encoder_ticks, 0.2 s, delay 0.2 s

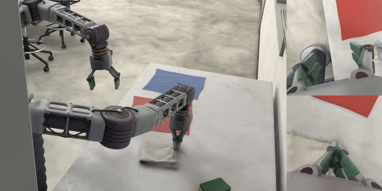R joints 79 32 -85 62 -97 85 -26, 716 -243 22, -1 0 -100, 83 -56 -1, 0. L joints 111 36 -103 109 -80 78 -53, 522 53 190, 12 -8 -99, 81 -57 14, 95. Torso joints 377. Camera -47 -1269 889, 44 77 -46, 88 -47 5
2952,2410,1079,2751,942,3017,1756,0,3306,2457,881,3291,1141,2934,1441,95,377

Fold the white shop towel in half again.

2961,2415,1082,2759,945,3028,1761,0,3306,2457,882,3291,1141,2934,1441,95,377
